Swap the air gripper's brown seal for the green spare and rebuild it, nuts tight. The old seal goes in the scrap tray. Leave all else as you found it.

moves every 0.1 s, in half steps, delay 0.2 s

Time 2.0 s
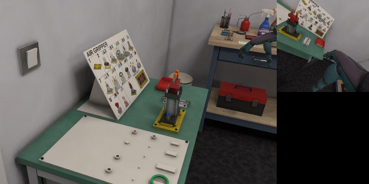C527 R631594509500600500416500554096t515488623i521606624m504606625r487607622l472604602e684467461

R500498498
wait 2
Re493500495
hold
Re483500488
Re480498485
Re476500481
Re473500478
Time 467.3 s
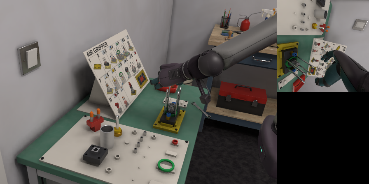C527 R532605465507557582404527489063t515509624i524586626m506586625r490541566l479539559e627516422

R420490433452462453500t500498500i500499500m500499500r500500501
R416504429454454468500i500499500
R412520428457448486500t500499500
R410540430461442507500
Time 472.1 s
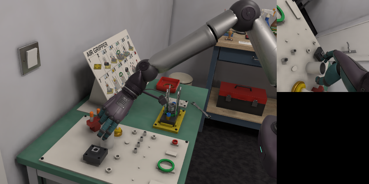C527 R484634428455588516466500406054t515513624i524581626m506581626r490540566l478539560e587540458

Rt500504500i500495500m500495500
Rt500504500i500495500m500495500
Rt500504500i500494500m500495500
Rt500499500i500499500m500494500
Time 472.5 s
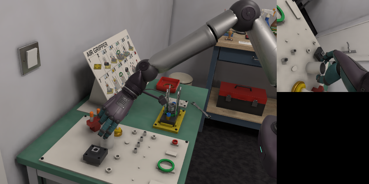C527 R484634428455588516466500406044t515517624i524576626m506576626r490540566l478539560e587540458

Rt500505499i500498499m500498499r500500499l501500499
Rt501511498i499496499m500497498r500500497l501500497
Rt501517497i499493499m500495498
Rt501515498r500500497
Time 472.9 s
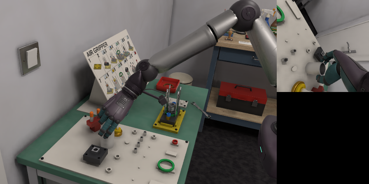C527 R484634428455588516466500406042t515517624i524574625m506574625r490540565l479539559e587540458

Ri499492499m500493498r500500497l501501497
hold
Rr500500497
Rr500500497l500500498
hold
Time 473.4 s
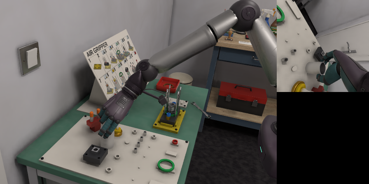C527 R484634428455588516466500406041t515518624i523574626m506574625r490540561l479540555e587540458

Rr500501497l500500498
hold
hold
R502496502r499501499l500501499
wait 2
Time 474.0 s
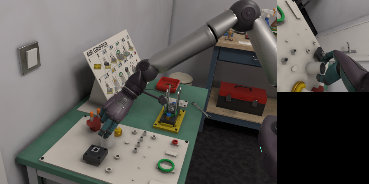C527 R484634428455588516466500406041t515518624i523574626m506574625r490541557l479540552e587540458

Rr500501499l500501499
hold
hold
R502484500
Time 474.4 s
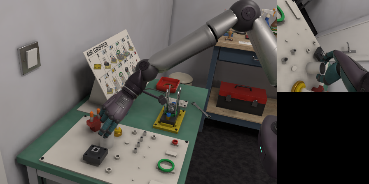C527 R484633429455588516466500406041t515518624i523574626m506574625r490542556l478542551e587539458

R504468501
R511442505
R524422515
R550414535
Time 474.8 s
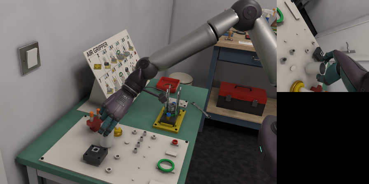C527 R484630429455588516466500406041t515518624i523574626m506574625r490542556l478542551e589538457

R576418554e585444497
R594424567
R602426572
R605426574
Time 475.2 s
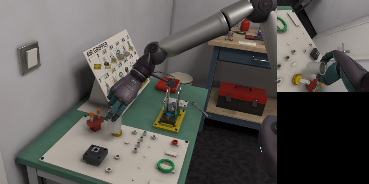C527 R493617435455588516466500406041t515518624i523574626m506574625r490542556l478542551e602529456

R607428574t500514498
R607428574
R607428574
R605434576
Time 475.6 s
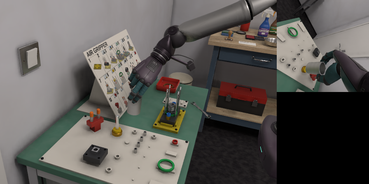C527 R510605447455588516466500406041t515518624i523574626m506574625r490542556l478542551e619521454

R605444578
R598458581
R592472582
R588484584
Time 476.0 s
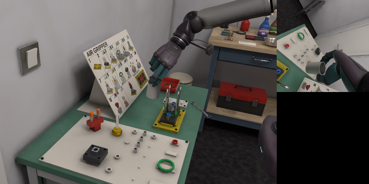C527 R526596459454588516466500406041t515518624i523574626m506574625r490542556l478542551e631517446

R582492583
R569496571
R555500558
R536500535
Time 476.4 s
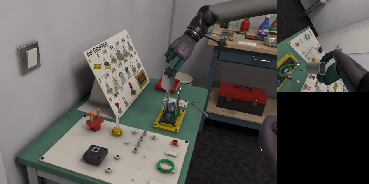C527 R539594472455588516466500406041t515518624i523574626m506574625r490542556l478542551e636516443

hold
hold
R504498502
hold
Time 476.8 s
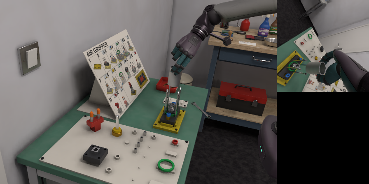C527 R543594476455588516466500406041t515518624i523574626m506574625r490542556l478542551e636516443

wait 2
R502504498499500496500
R504512499499500492500
R504522499499500492500
R504532501
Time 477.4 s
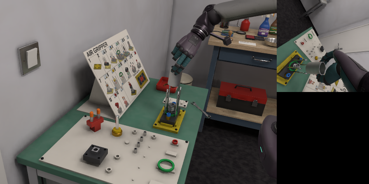C527 R544594476456588516466500406041t515518624i523574626m506574625r490542556l478542551e636516444

R502548500
R502562500
R502576500
R502586500
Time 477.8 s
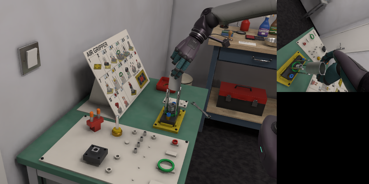C527 R544600476459590516466501406041t515518624i523574626m506574625r490542556l478542551e634517447

R504590499
R504588499
R504572499
R502556498
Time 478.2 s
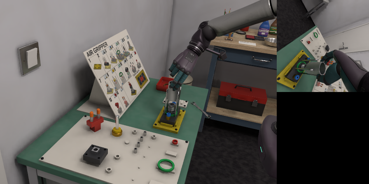C527 R544614476459590515466501406041t515518624i523574626m506574625r490542556l478542551e631519454

R502540500
R502530498
hold
hold
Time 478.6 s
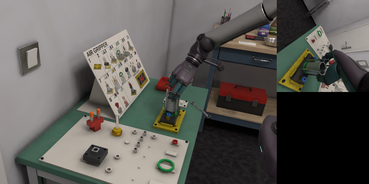C527 R544623476459590516466501406041t515518624i523574626m506574625r490542556l478542551e629521459

Rt500514497i500492498m499494499
hold
hold
hold
hold
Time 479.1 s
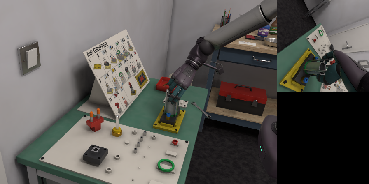C527 R544625476459590515466501406041t515519624i524574625m506574625r490542556l478542551e629521460

Rt500507499i500496499m500497499
R502500500t500500501i500499500m500499500
Rt500498500i500502500m500502500
Rt500496500i500504500m500504500
Rt500491499i500510500m500511500r500499502l500499501
Rt500492500i500509500r500497503l501497503
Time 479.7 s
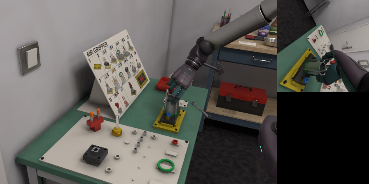C527 R544625476459590516466501406045t515516625i524576625m506576625r490542556l478542551e629521460

Rt500495500i500505500m500506500r500498506l501498505
Rr500499504l500499503
Rr500500503l500500502
Rr500500502l500500502
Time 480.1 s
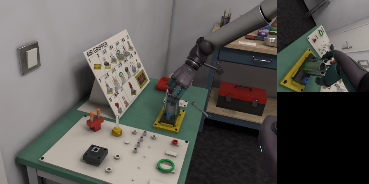C527 R544625476459590516466501406061t515509624i524584625m506585625r490540561l479539555e629521460

Rm501500500r500500502
Rr500500502
R502498500r500500502l501500502
Rr500500502
Rr500500503
Rl500500501
Rl500500501
R502490498t500512500i500488500m500488500
R502472498r500500499
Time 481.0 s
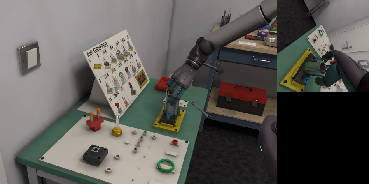C527 R544625476459590516466501406061t515509624i524584625m507585625r490540567l479539559e629521460

R502442500t500512500i499488500m500488500
R502412500i499499500m500493500
R489402489497500494500t501504499i499498499m500499499
R468416468492500483500t501510498i499496499m499497498r500500497l500500498
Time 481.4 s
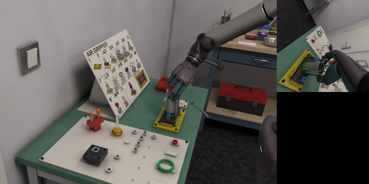C527 R544618476459590516466501406042t515517625i524574626m507573626r490540566l479539559e631519455

R441442444488498470500t501514497i499493499m499495497l501500497
R421466427485498460500t500513498r500500497
R408486418484498454500t500513498i500493499m500494499r500500497l501501497
R404498415484500452500t501510499i500495500m500495500r500500497
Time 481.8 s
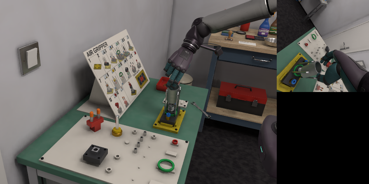C527 R537607470470595510467500406031t515524623i523569625m506569623r490540563l479539557e627519454

R416504431487500460500t501507499i500495500m500495500r500500497l500500498
R445504455t499496502i501500501m500500502r500500505l500499504
Rt500497501m500501501r500501505
Rt499494502m500502502r500501505
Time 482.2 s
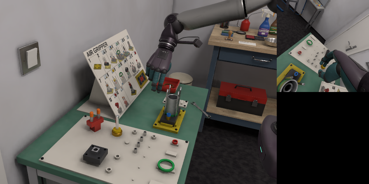C527 R524607458493600503467500406016t516534622i523564625m506564624r490539561l479539555e612525460

hold
hold
R489504495500500500500
R475510489498500498500
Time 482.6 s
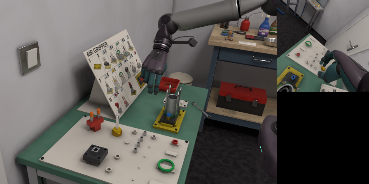C527 R523607457494600502467500406023t515528624i524566625m506566626r490540566l479539559e611526461

R452520480499500496500
R435528475499500494500
R423532470497500494500
R423532468497502494500
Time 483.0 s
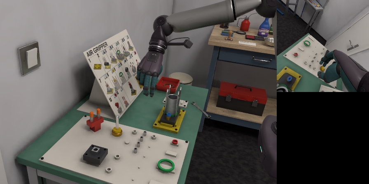C527 R516610455496600501467500406024t515528624i524566625m506566626r490540566l479539559e605530462

R435526471
R445524477499502496500
R434530477500500498500
R418542477
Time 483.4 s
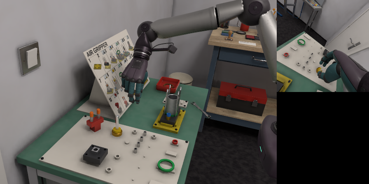C527 R505615450500600500466500406024t515528624i524566625m506566626r490540566l479539559e594537463

R418544477
R434538481
R459522487
hold
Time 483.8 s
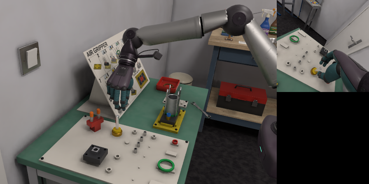C527 R493621447501600500467500406024t515528624i524566625m506566626r490540566l479539559e583547463

hold
hold
hold
hold
hold
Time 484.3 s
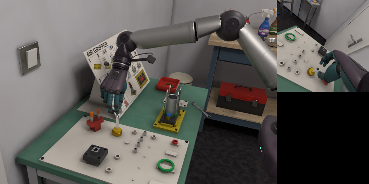C527 R490623446500600500467500406024t515528624i524566625m506566626r490540566l479539559e580549463

R502512500
R502526500
R504538501500500502500
R504542501
R504538501
R502530500
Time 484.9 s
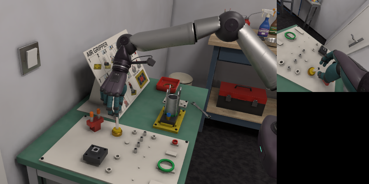C527 R490627446500600500467500406024t515528624i524566625m506566626r490540566l479539559e580550463

R502520500
hold
hold
hold
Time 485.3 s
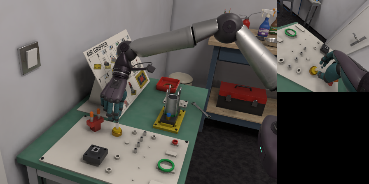C527 R490632446500600500467500406024t515528624i524566625m506566626r490540566l479539559e579551464

hold
Rt500506500i500496500m500494499
hold
Ri500496500
Rt500504500i500496500m500496500
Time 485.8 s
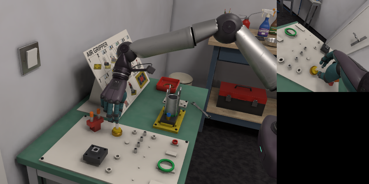C527 R490632446500600500467500406019t515530624i524564625m506564625r490540566l479539559e579552464

Rt500504500i500496500m500496500
Rt500504500i500495500
Rt500504500i500495500m500496500
Rt500499500i500499500m500496501
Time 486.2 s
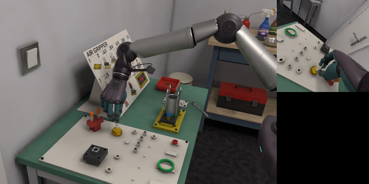C527 R490632446500600500467500406008t515535624i524559625m506558625r490540566l479539559e579552464

Ri499500500
Rm500495500
Rt500506499i499496499m500499499
Rt501509498i499494499m500499498r500500497l500500498
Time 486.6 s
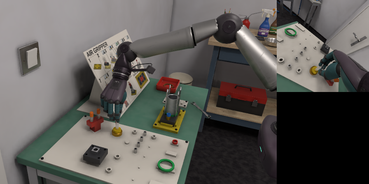C527 R490632446500600500467500406007t515535625i524558626m506554626r490540566l479539559e579552464

hold
Rt501508498i499494498m500499499l501500497
Rt501509497r500500497
Rt501511496i499493497m500498499l501501497
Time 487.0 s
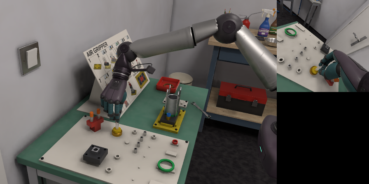C527 R490632446500600500466500406003t515537625i524558626m506552624r490540563l479539558e579552464

Rr500500497
Rt502510497i498492497r500500497l500500498
Ri498491497l500500498
Rt503510497r499501497l500500498
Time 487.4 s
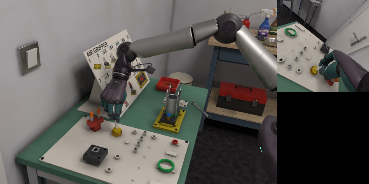C527 R490632446500600500466500406002t514538624i524558626m506552624r491540560l479540555e579552464

hold
Rt503511496l500501499
Rm500498499r500501499l500501499
Rt503512496r500501499
Ri497490496r500501499l500501499
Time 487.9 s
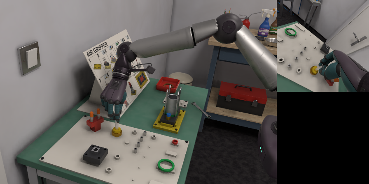C527 R490632446500600500466500406001t514539624i525558626m506551623r490541557l479541552e579552464

hold
Rm500499500r500501499
Rt504513496i498489496
R502496500
R502484500
R504468501
